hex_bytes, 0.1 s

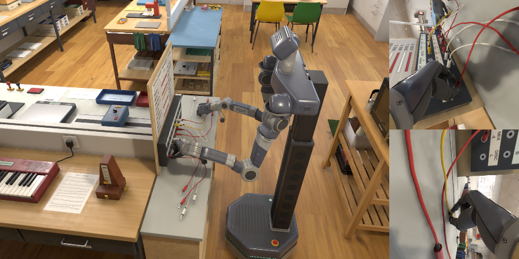R 29 1209 1753, -31 70 64, -94 -13 -31, 1, tips 12 35 124, 17 57 125, 6 45 63, -10 43 56, -22 42 51. L -124 1117 1223, -69 71 10, -13 1 -99, 0, tips 17 -35 124, 16 -57 125, 7 -44 64, -10 -41 57, -21 -41 52. Base. Camera 1222, 0 61 79, 100 1 0

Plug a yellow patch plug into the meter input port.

800800800800800800FF08008008008008008008008008008008008008008008007FA7FB804800800800FFF7F98548387EB7AA83D800800800800800800800800800800800800
